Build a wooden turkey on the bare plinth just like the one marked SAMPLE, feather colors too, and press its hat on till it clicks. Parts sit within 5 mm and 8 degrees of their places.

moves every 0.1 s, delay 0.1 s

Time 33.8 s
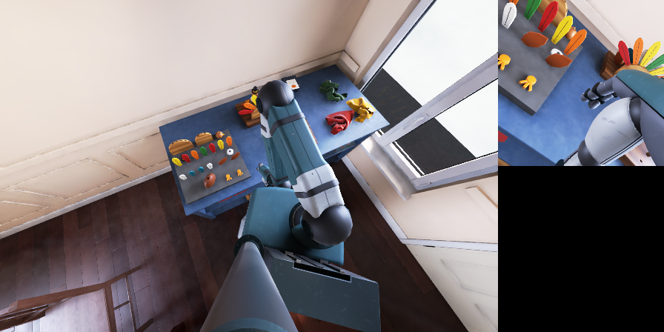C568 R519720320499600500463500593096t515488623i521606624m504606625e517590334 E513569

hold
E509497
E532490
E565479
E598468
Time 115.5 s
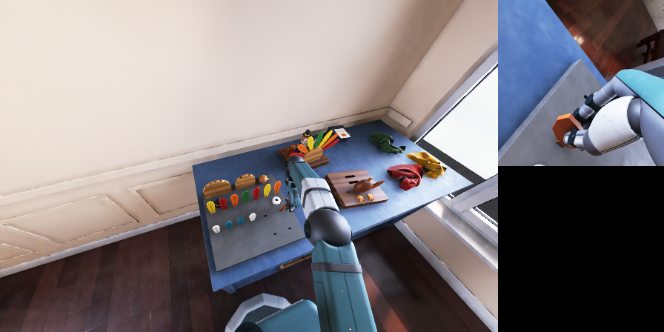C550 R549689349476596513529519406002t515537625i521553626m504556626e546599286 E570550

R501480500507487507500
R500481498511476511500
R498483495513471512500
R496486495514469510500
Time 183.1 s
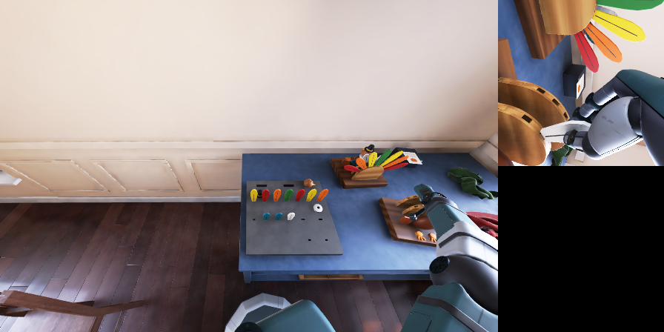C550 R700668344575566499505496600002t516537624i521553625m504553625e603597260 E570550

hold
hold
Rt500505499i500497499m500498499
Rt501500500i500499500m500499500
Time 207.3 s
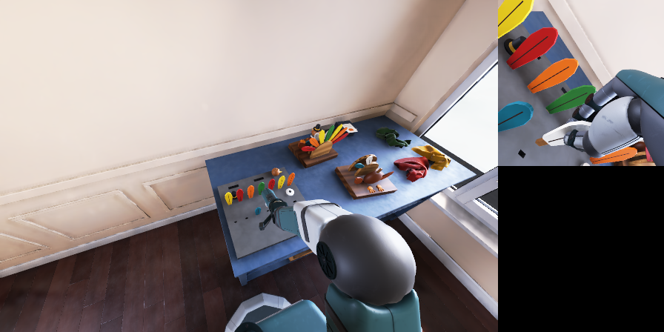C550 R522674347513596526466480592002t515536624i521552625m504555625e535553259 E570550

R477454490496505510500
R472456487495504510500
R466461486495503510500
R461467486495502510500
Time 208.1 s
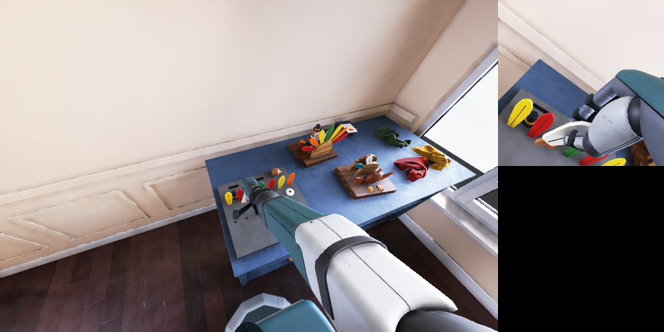C550 R492644334487598513478484596002t515536624i521552625m504555625e530539237 E570550

R472493489498498503500
R489498495499499501500
Rt502511497
hold
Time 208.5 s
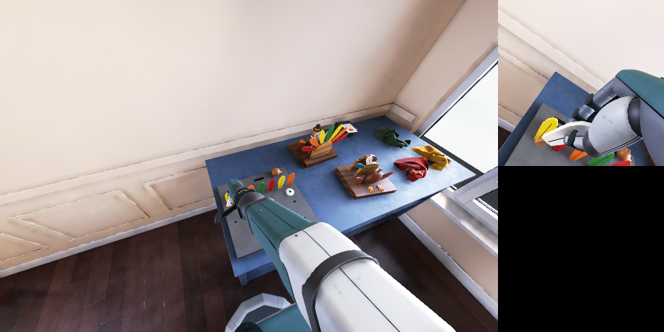C550 R483642330483598510476486596002t515536624i521552625m504555625e529539236 E570550

hold
hold
B501500500
B505500500
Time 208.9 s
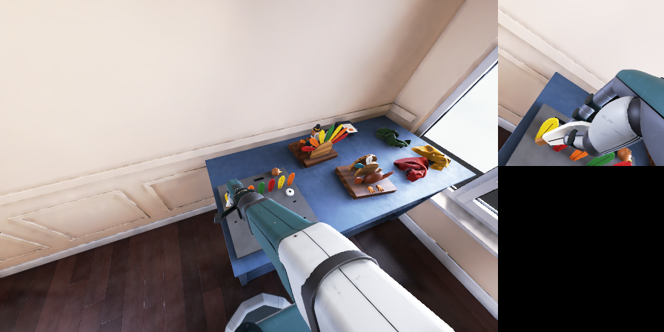C550 R483642330483598510476486596002t515537625i521552626m504555625e529539236 E570550

B511500500
B517500498
B523500495
B529500494
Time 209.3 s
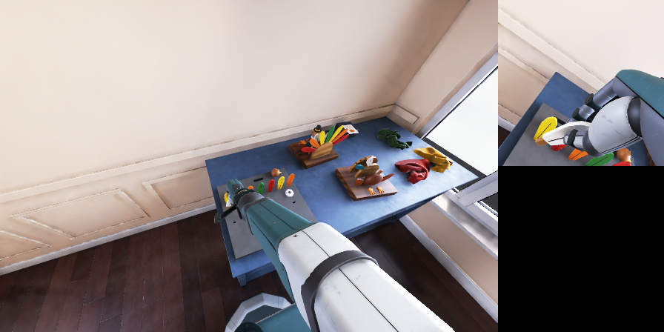C550 R483642330483598510476486596002t515537625i521552626m504555625e530539236 E570550

B534499493
B539499493
B544499494
B549499495
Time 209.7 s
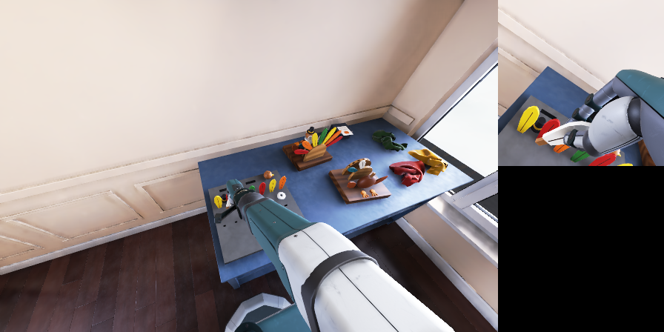C550 R483642330483598510476486596002t515537625i521552626m504555625e531539237 E570550

B553498496
B557498497
B561498500
B564499502
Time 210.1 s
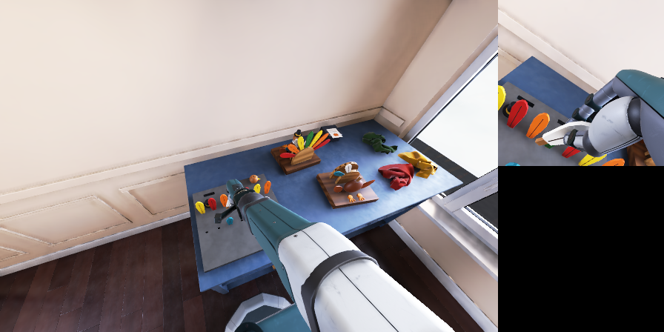C550 R483642330483598510476486596002t515537625i521552626m504555625e532539237 E570550

B567499503
B570499502
Rt503511496i499493498 B571499502
B572499504
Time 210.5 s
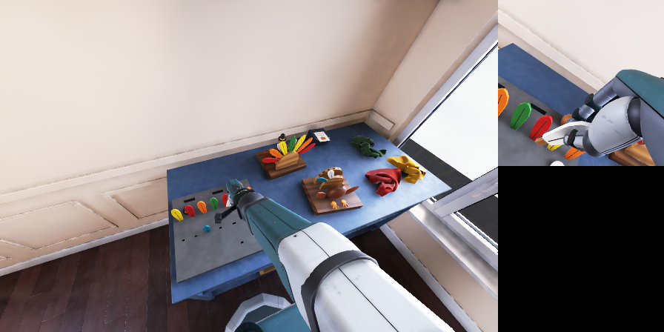C550 R483642330483598510476486596002t515537625i521552626m504555625e532539237 E570550

B574499504
B575499504
B575500505
B574500505
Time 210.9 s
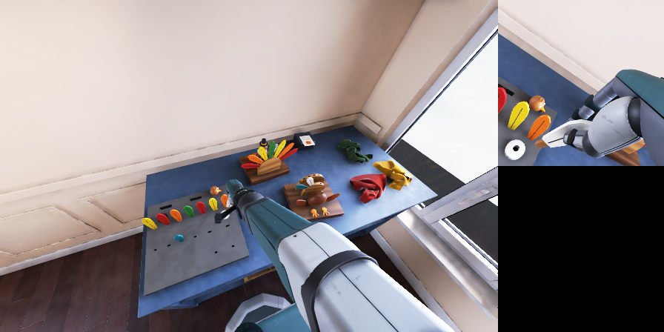C550 R483642330483598510476486596002t516537624i521553626m504555625e532539237 E570550

B573500503
B571500502
B569500503
B568500502
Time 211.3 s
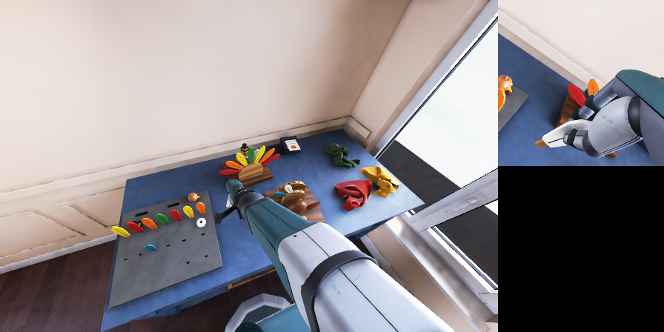C550 R483642330483598510476486596002t516537624i521553626m504555625e532539237 E570550

B565500502
B561500502
B558500502
B554500502
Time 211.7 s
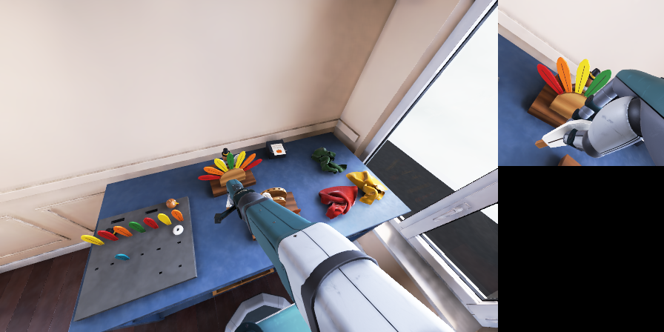C550 R483642330483598510476486596002t516537624i521553626m504555625e531539237 E570550

B550500502
B545500501
B540500501
Rt501510496i499491496 B535500501
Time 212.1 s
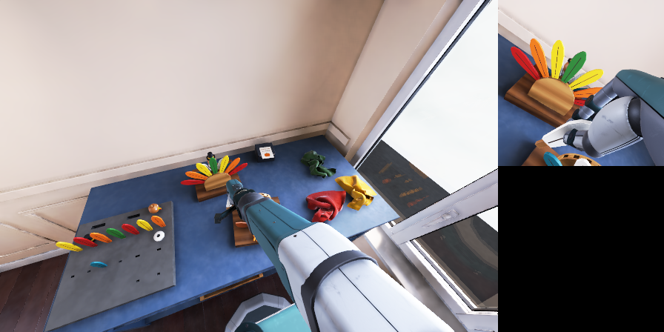C550 R483642330483598510476486596002t516537624i521553626m504555625e530539236 E570550

B530500501
B524500501
B518500501
Ri500493497m500498499 B513500500
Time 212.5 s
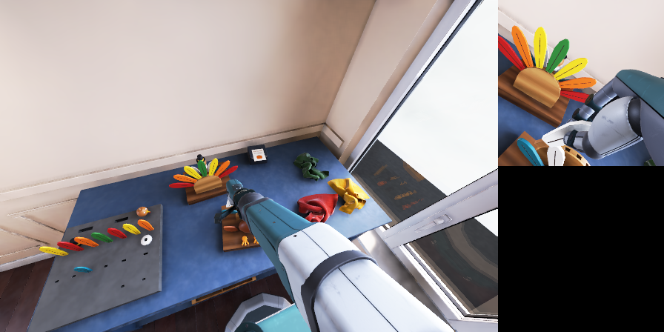C550 R483642330483598510476486596002t515536624i521552625m504554625e529539236 E570550

B507500499
hold
hold
hold
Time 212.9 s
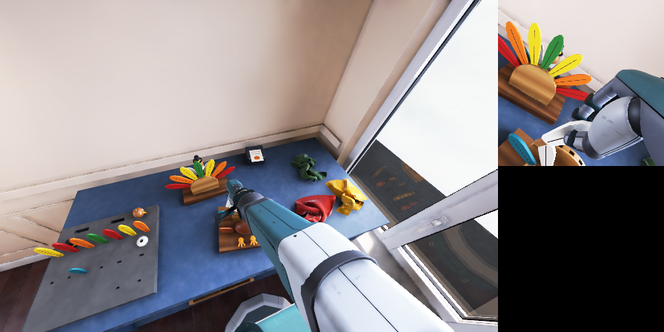C550 R483642330483598510476486596002t515536624i522552625m504555625e529539236 E570550

hold
R515508505500504500500 B500500500
R530516510500507500500
R540519513499509500500
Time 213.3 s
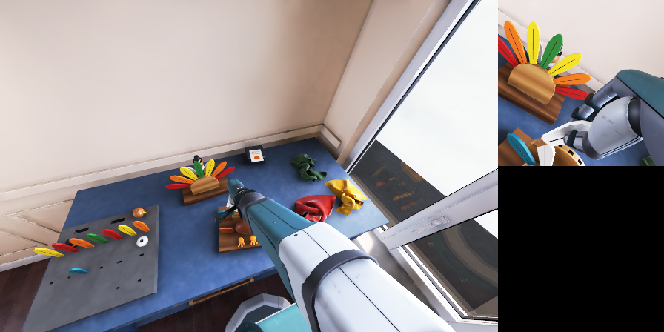C550 R487644332483598511479486597002t515536624i522552625m504555625e530540238 E570550

R544518513499510501500
R543521513500510501500
R538524512500509501500
R523527508
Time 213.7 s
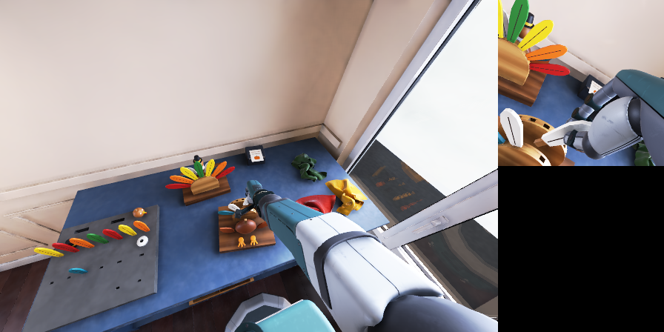C550 R504653337483598512494487599002t515536624i522552625m504555625e533543245 E570550

R507526503
R500516500
hold
hold
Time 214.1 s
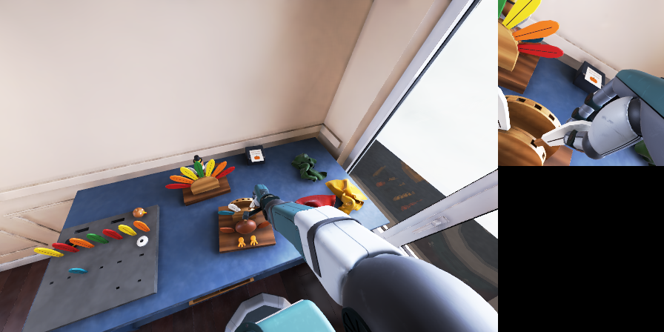C550 R507662338484598512496487599002t515537624i522552625m504555625e533546250 E570550

hold
R500501501
R500502501499501500500
R500503500
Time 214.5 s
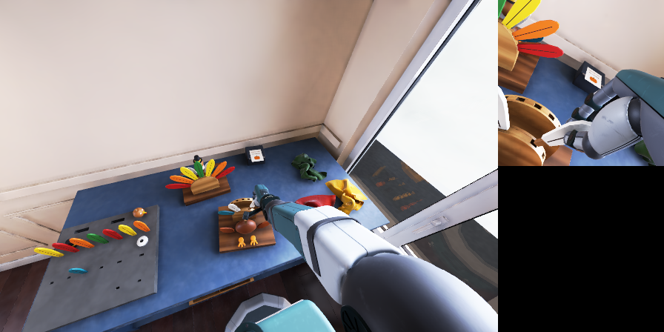C550 R507662339484598512496487599002t515537624i522552625m504555625e532546250 E570550

R499503500500500500500
R499503500
R499502500
R499501499
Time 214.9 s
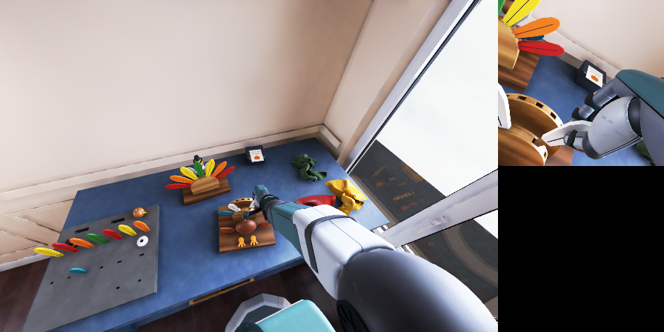C550 R507663339484598512496488599002t515537624i522552625m504555625e532547251 E570550

hold
hold
R500500500
R500501500
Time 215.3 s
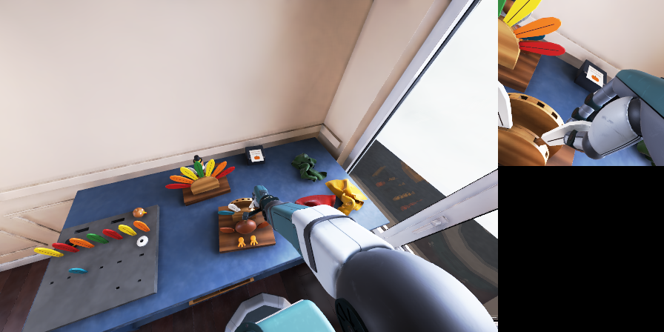C550 R507664339483598512496488599002t515537624i522552625m504555625e532547251 E570550

R499502500500499500500
R498504501500499499500
hold
hold
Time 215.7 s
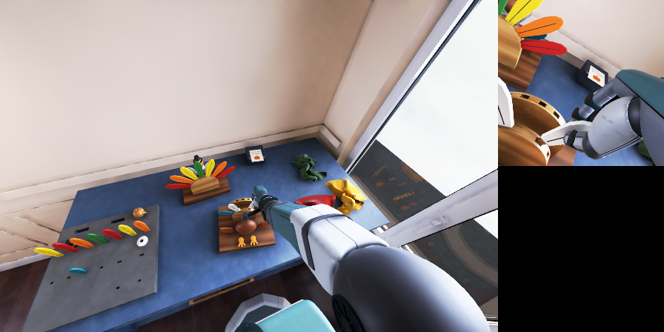C550 R506665339484598511495488599002t515537624i522552625m504555625e532548252 E570550

hold
R498502499
R497505499500499500500
R497506499
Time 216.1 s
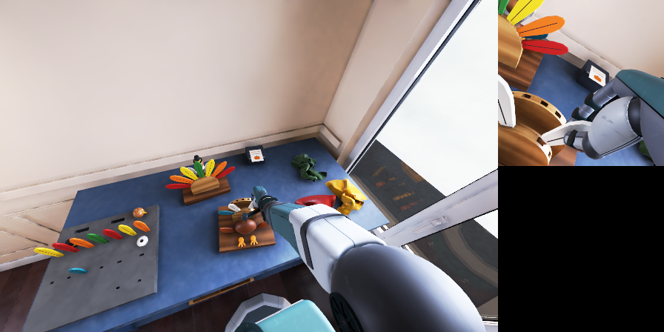C550 R505666339484598511495488599002t515537624i522552625m504555625e531548253 E570550

R498505499
hold
hold
hold
Rt501505499i499496499m500498499
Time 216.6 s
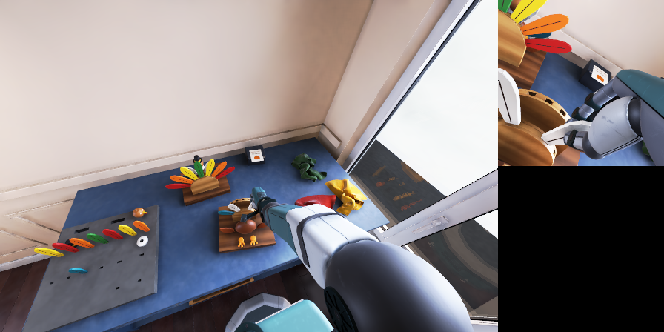C550 R505667339484598511494488599002t515537624i522552625m504555625e531549253 E570550

Rt500499500i500499500m500499500
Rt500498500i500502500m500502500
R500501500t500496500i501506500m500505500
Rt500492500i501513500m500508500
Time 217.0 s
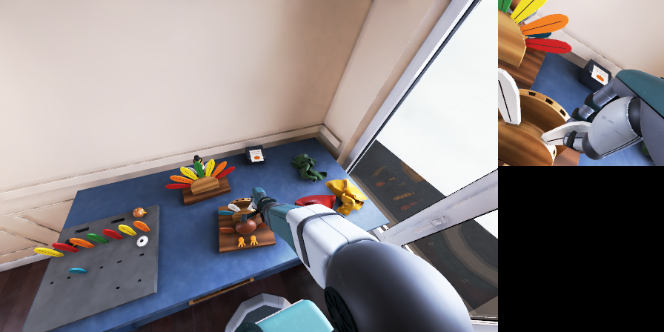C550 R505667338484598511494488599005t515534624i522553626m504556625e531549253 E570550

Rt500492500i500512499m500509500
Rt500496500i499508499
Ri499502500
R502496500
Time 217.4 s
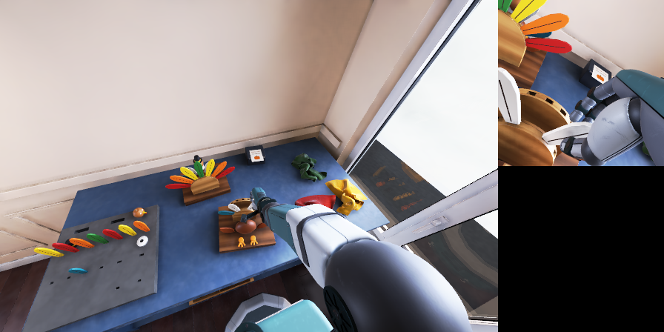C550 R505668339484598511494488599023t515527624i522566625m504565625e531549254 E570550

R505488501500501500500
R508481501500502500500
R510478501500502500500
R508474501500502500500
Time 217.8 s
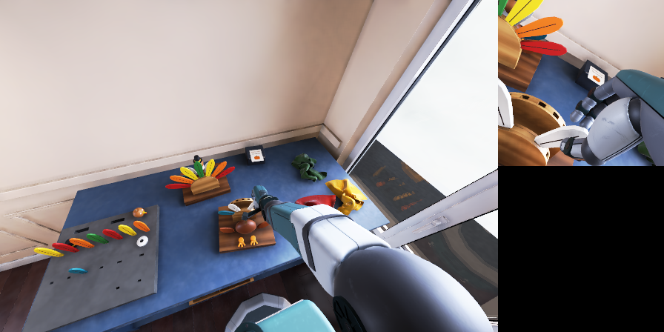C550 R507662339484598512496488599022t515528624i522565625m504565625e533546249 E570550

R504466501
R501470501
R500485500
hold
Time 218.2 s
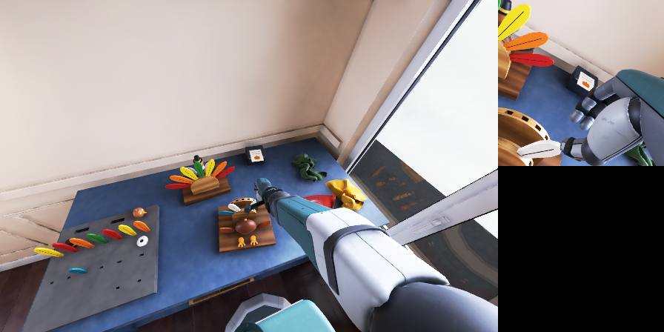C550 R509650340484598512497487599022t515528624i522565625m504565625e534541243 E570550

hold
hold
R500499499 B499500500
B495500500
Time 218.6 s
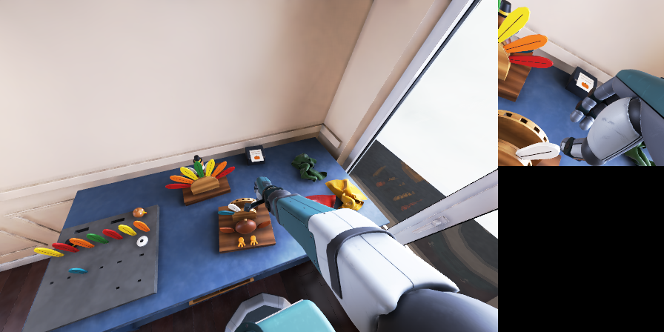C550 R509650339484598512497488599022t515528624i522565625m504565625e534541242 E570550

B490500499
B484500499
B479500499
B474500498
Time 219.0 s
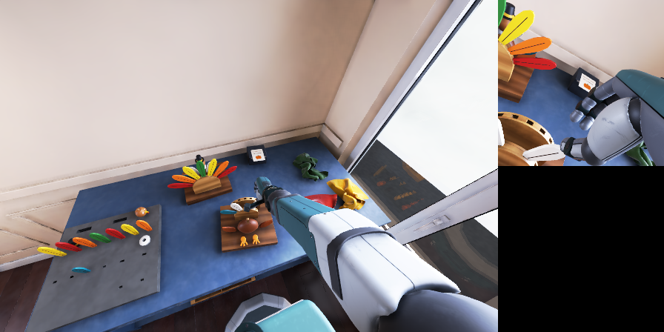C550 R508650339484598512497488599022t515528624i522565625m504565625e533541242 E570550

B469500497
B463500497
B458500497
B454500497
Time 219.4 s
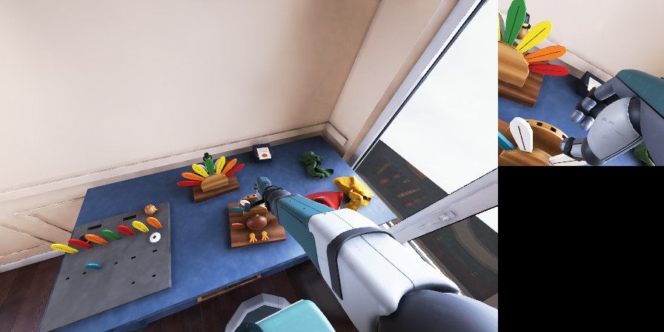C550 R508650339484598512497488599022t515528624i522565625m504565625e532541241 E570550

B450500497
R500500500 B447500496
B443500496
B439500496
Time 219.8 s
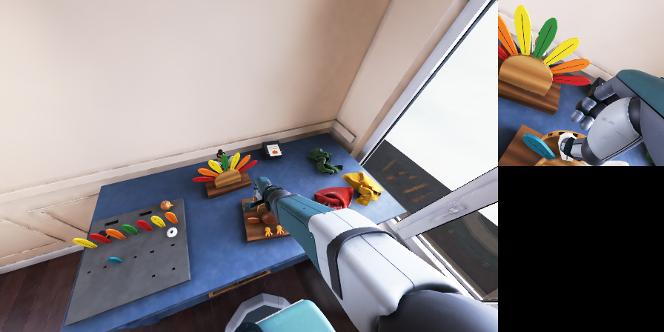C550 R509650339484598512497488599022t515528624i522565625m504565625e532541241 E570550

B436500496
B434500495
B431501495
B429501495
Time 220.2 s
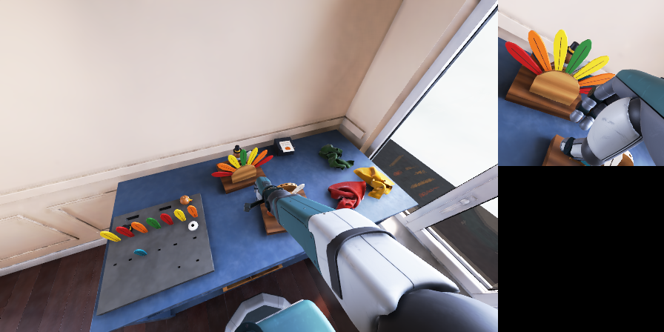C550 R509650339484598512497488599022t515528624i522565625m504565625e531541241 E570550

B427500497
B426500497
B425500495
B425500495
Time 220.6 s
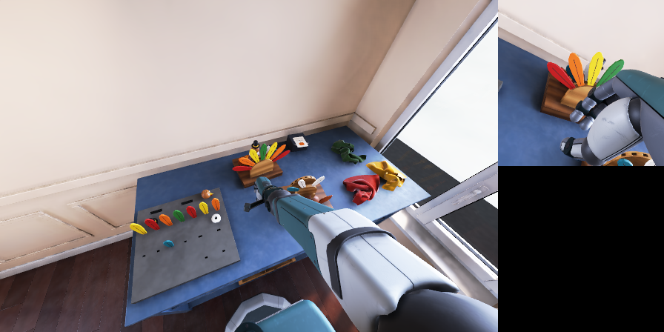C550 R509650339484598512497488599022t515528624i522565625m504565625e531541241 E570550

B425500495
B425501495
B426501495
B428500497
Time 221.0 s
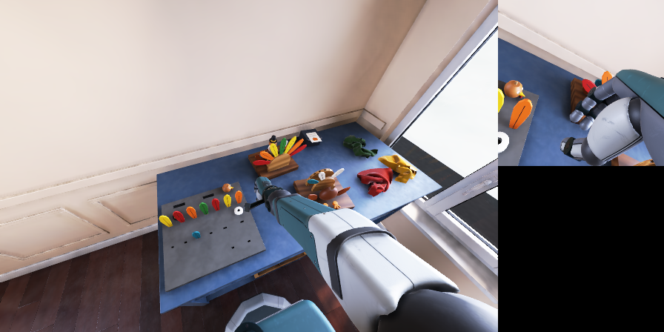C550 R509650339484598512497488599022t515528624i522565625m504565625e531541241 E570550

B429500497
B431500496
B434500495
B436500496
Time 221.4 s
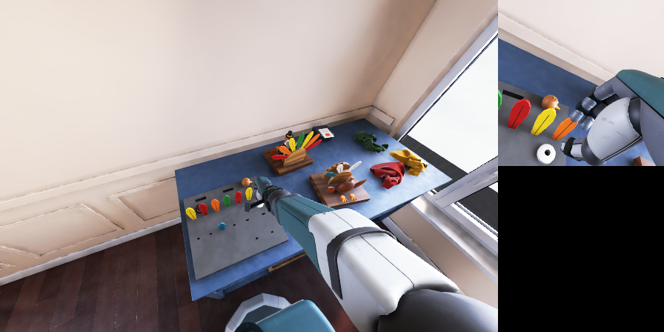C550 R509650339484598512497488599022t515528624i522565625m504565625e532541241 E570550

B439500496
B442500496
B446500496
B450500496
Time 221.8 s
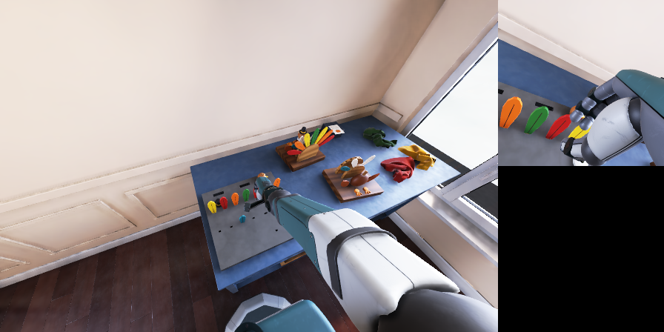C550 R509650339484598512497488599022t515528624i522565625m504565625e532541241 E570550

B455500497
B459500497
B464500497
B468500498
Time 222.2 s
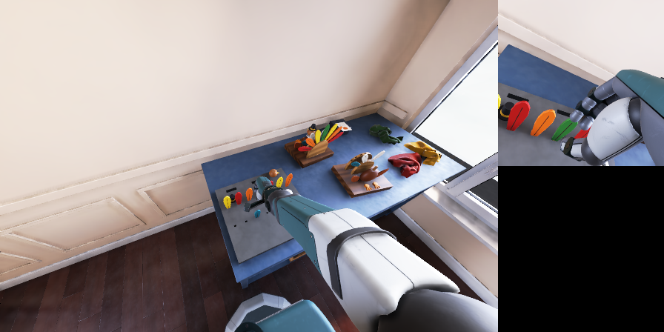C550 R509650339484598512497488599022t515528624i522565625m504565625e533541242 E570550

B473500498
B479500499
B484500499
B490500500
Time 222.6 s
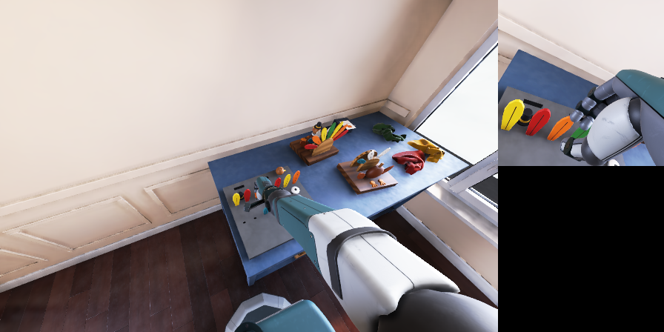C550 R509650339484598512497488599022t515528624i522565625m504565625e534541242 E570550

B495500500
hold
hold
hold
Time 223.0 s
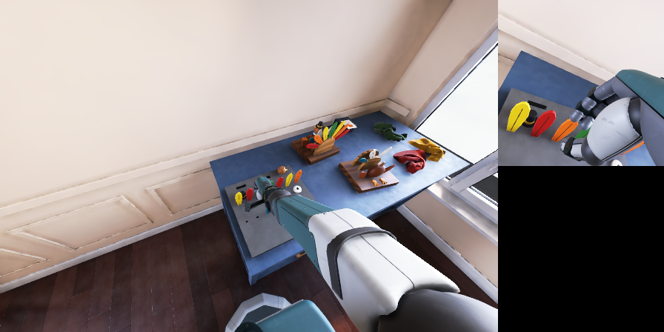C550 R509650339484598512497488599022t515528624i522565625m504565625e534541242 E570550

R508514502502496495500 B500500500
R515528505505492490500
R517531506505491488500
R515526505505490488500
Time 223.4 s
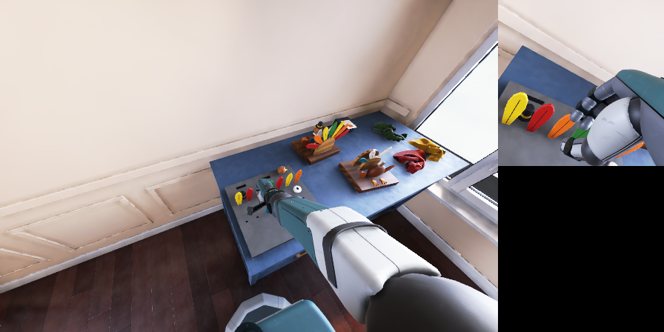C550 R513657341492599515489484598022t515528624i522565625m504565625e535545248 E570550

R514522504506490487500
R514522504506490487500
R513523505505490487500
R513524505505490487500
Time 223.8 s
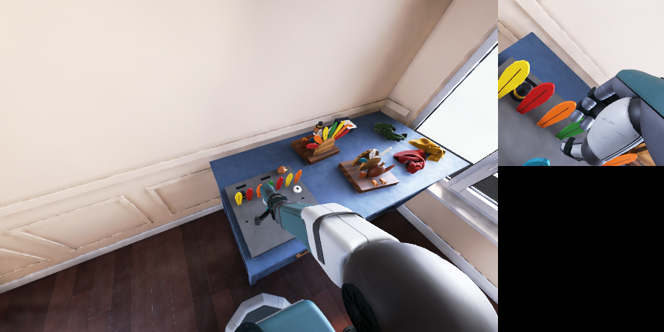C550 R519667343508597523471480594022t515528624i522565625m504565625e535550256 E570550

R510527504505491488500
R507527502504492490500
R503517501503495494500
hold
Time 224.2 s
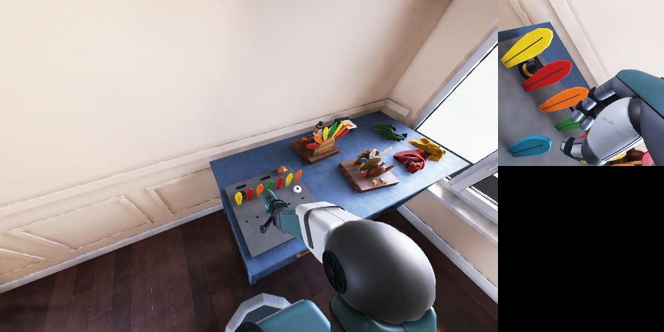C550 R524678345520593531456481588022t515528624i522565625m504565625e535557263 E570550

R500500499
hold
R500503500
R500516499501499499500
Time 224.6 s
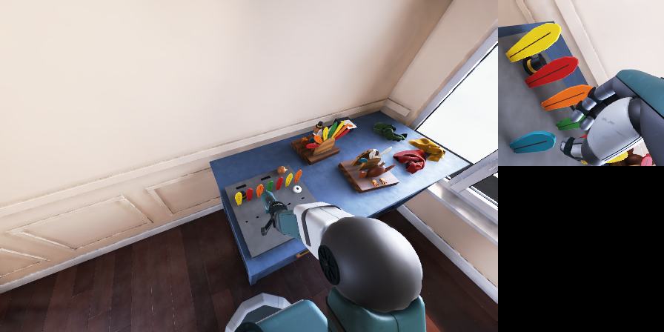C550 R524679345521593532455480587022t515528624i522565625m504565625e535557264 E570550

R499530498502498498500
R499535498501498498500
R499530498
R500517499
